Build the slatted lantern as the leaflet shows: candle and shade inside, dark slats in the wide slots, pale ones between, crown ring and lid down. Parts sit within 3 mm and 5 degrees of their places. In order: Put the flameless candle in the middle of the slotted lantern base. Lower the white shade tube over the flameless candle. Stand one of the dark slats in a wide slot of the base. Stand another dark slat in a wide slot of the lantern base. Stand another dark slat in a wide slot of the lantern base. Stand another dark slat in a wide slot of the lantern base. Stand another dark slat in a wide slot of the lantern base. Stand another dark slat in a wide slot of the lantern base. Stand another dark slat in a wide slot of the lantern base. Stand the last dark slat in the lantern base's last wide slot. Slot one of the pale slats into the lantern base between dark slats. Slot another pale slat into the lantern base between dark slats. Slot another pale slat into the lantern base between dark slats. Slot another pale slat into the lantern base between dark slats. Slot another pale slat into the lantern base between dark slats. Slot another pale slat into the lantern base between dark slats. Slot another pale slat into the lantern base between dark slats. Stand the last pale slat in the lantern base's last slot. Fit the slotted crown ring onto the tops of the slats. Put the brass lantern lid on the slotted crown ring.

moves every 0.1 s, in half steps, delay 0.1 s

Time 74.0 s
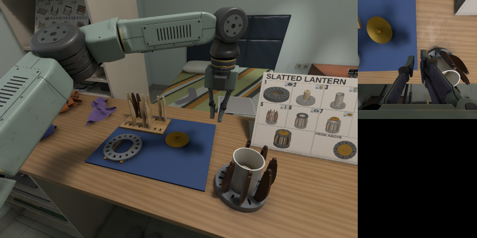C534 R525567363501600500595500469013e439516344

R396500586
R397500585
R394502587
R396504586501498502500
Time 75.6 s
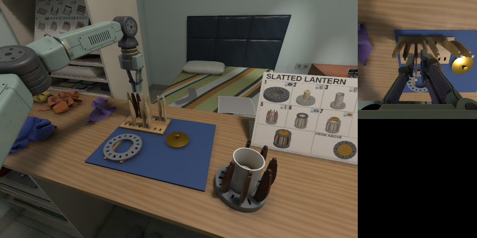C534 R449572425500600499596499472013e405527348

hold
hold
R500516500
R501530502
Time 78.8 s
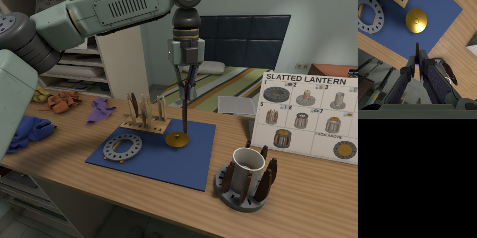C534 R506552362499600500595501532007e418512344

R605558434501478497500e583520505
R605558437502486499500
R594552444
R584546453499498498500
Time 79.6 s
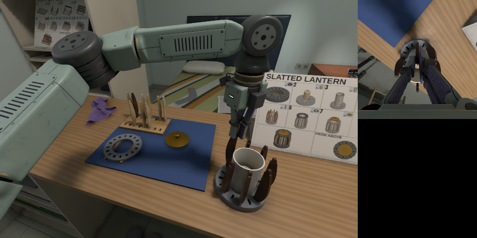C534 R539571342500600500589500545007e449520343

hold
hold
R498506501
R499514503
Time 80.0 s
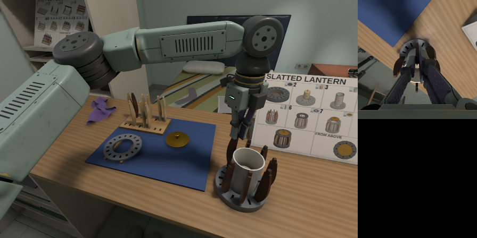C534 R539571342500600500589500545007e449520343

R499518503
R500522500
R500526500
R500528500
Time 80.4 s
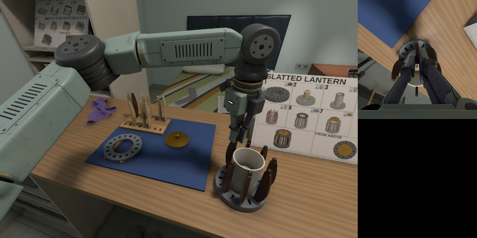C534 R539575342500600500589500545007e449522344

R500520500
hold
hold
R500502500500500500515
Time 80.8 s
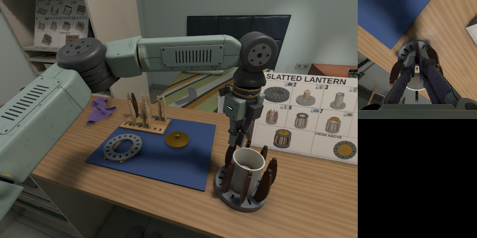C534 R539578342500600500589500545007e449523345

R500502500500500500506
hold
hold
hold
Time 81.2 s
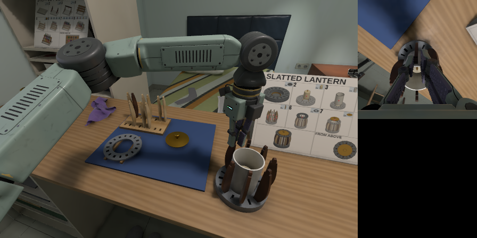C534 R539578342500600500589500545014e449523345

hold
hold
hold
R500496500
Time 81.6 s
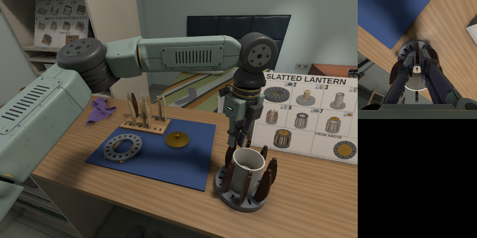C534 R539579342500600500589500545014e449523345

R500482500
R498464504
R489458512
R473462524
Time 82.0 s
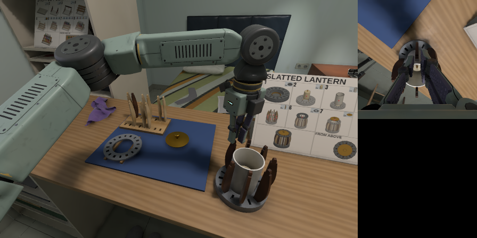C534 R539574343500600500589500545014e449522344

R445472548
R422478567
R409486580
R403492586e415508515
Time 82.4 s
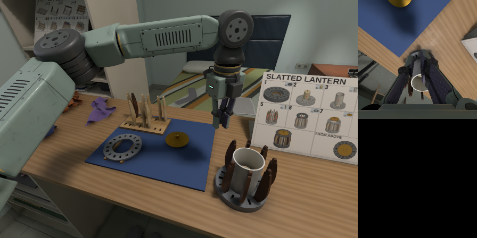C534 R526568354500600500589500545014e439519345

R400498588500506500500
R400500586500516500500
R400502586501528502500
R401502587501536502500
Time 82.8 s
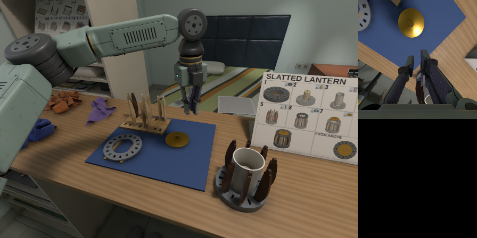C534 R505567372501600500592499538014e420521348

R401502590501540502500
R400502588501542502500
R403502586501542502500
R402504589500542500500
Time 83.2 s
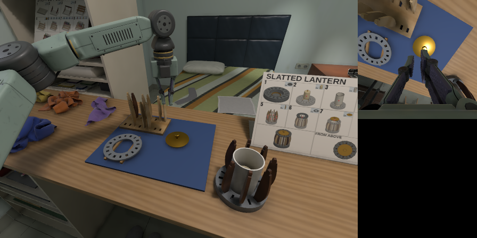C534 R484568391500600500600500510014e407524348

R402506589500544500500
R401508587501542502500
R403510586501532502500
R403512586501522502500
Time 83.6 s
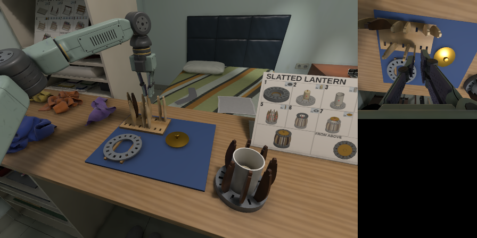C534 R460569412501600499597499478014e400529348

R414512577503512501500
R425512565
R449510546
R469510529501500502500
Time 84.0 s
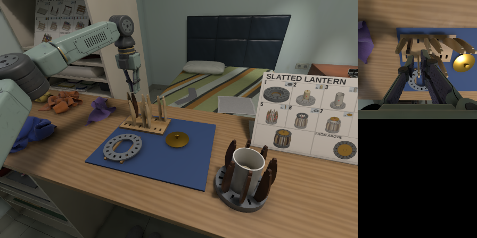C534 R445572425501600500596499473014e401531348

R488506515
hold
hold
hold
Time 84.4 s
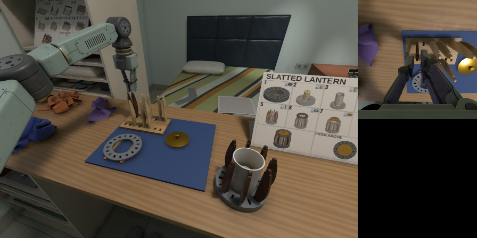C534 R443573427500600500596500472014e402531349

R500514500
R500528500
R501532502
R501524502500500500487
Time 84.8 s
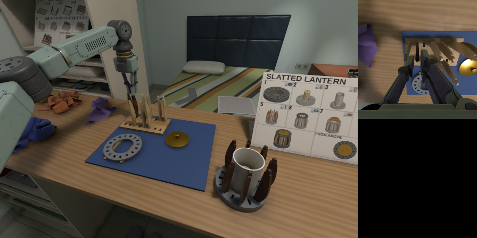C534 R443576427500600500596500472014e401533349

R500514500
hold
R500502500
hold
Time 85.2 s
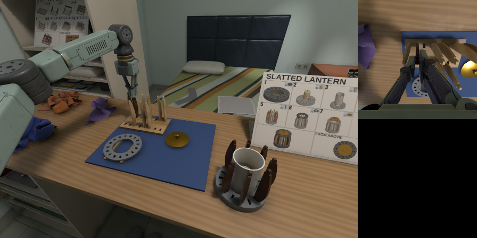C534 R443579427500600500596500472008e400534349

hold
hold
hold
R500480500
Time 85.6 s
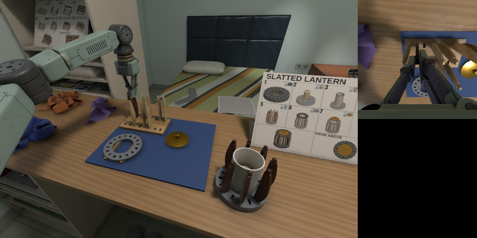C534 R443579427500600500596500472008e400534349

R499458498
R494446487500496500500
R490450469500488500500
R479460436500470500500
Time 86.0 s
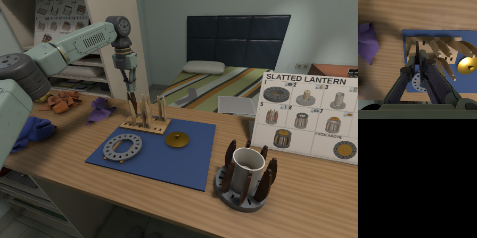C534 R442571426500600500597500475007e401531348

R474470405500450500500
R485482389499438498500e403490454
R506492388496432498500e427490458
R538498394494430499500
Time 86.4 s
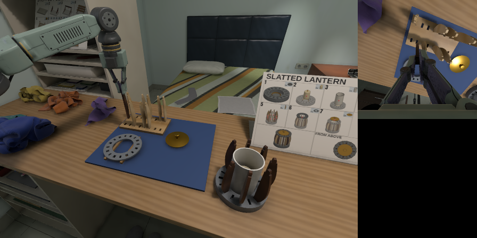C534 R439565406500600502599500511007e383526340

R564498402497426499500
R590500411497424499500
R607502419497420499500
R617504423497418499500e554474518
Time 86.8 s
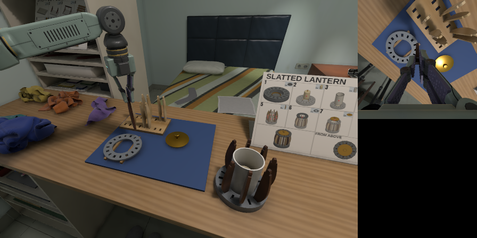C534 R456565384499600501575500566007e381519336

R621504422499418498500e562492527
R617504423499432498500e565492525
R612506423499450498500e570480518
R612506423499474498500e576490521
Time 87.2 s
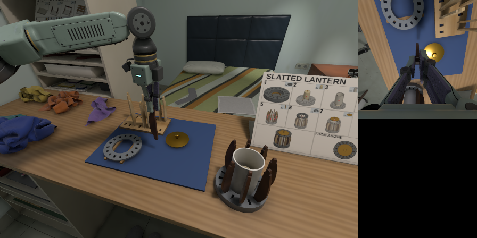C534 R478566370499600500538500592007e391517340

R611506421e585514530
R615508419499498498500e592516527
R614510422e599502516
R612512423e605494505
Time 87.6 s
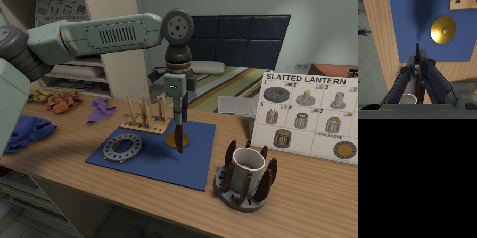C534 R501568353500600500531500595007e409517345

R610510427e603496499
R603512431e598500495
R589512442e588498490
R565510460e562488485
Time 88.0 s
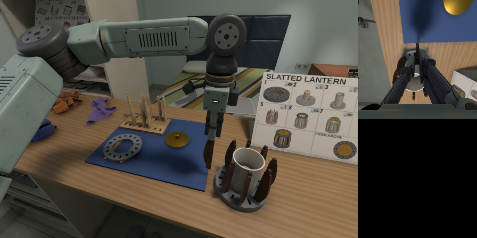C534 R524570338499600500531501595007e432516345

R541508475e537482484
R519504488e514486489
hold
hold
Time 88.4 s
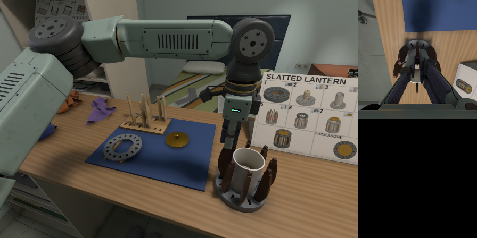C534 R531571333500600500531500595007e441513342

hold
R500508500
R500516500
R500520500e499496498
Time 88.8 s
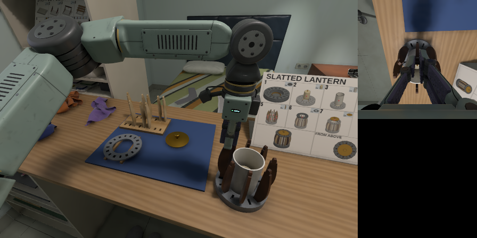C534 R531572334500600500531500595007e441514342

R500520500
R499524498
R500534500e500502500
R499538503
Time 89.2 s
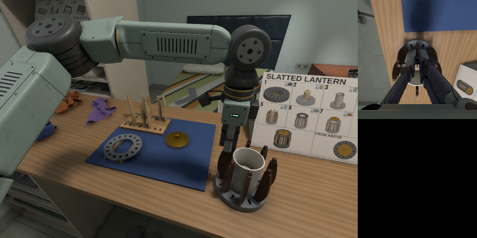C534 R531574333501600501531499595008e441513342

hold
hold
hold
R500508500
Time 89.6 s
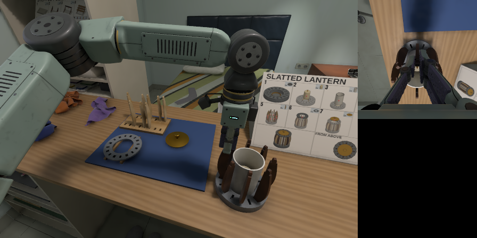C534 R531576334501600500531499595008e441512342

R500494500e500506504
R500484500e500508504
R500480500e501504502
R500488500
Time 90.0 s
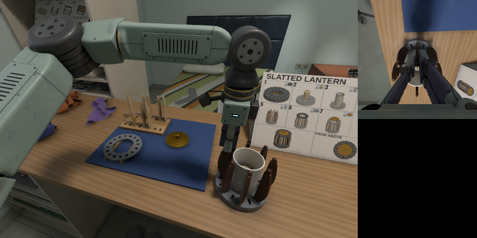C534 R531574334500600500531500595007e441513342

R500496500
hold
hold
R500506500
R501514502
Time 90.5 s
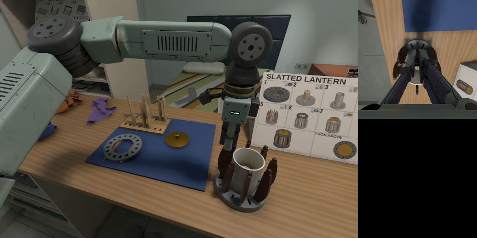C534 R531573333500600500531500595007e441513342

R500520500
R500518500e500498500
R500510500
hold
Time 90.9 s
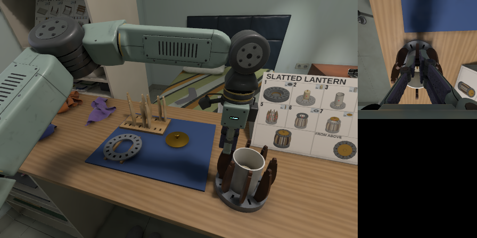C534 R531577334500600500531500595007e441514343

hold
R500510500
R500518500e500500500
R500516500e502498499
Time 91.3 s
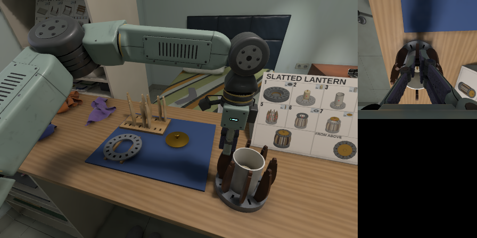C534 R531578334500600500531500595007e441514342

hold
hold
R500502500500500500515
R500500500500500500506
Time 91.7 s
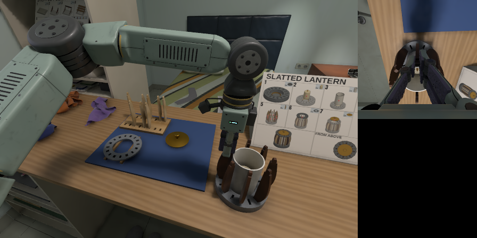C534 R531579334500600500531500595008e441513342

hold
hold
hold
hold
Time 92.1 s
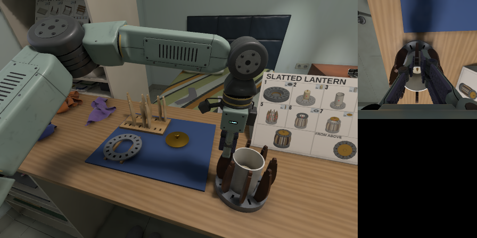C534 R531579334500600500531500595013e441513342

hold
hold
R500482500
R498464501e497500499
R492456510e490510506
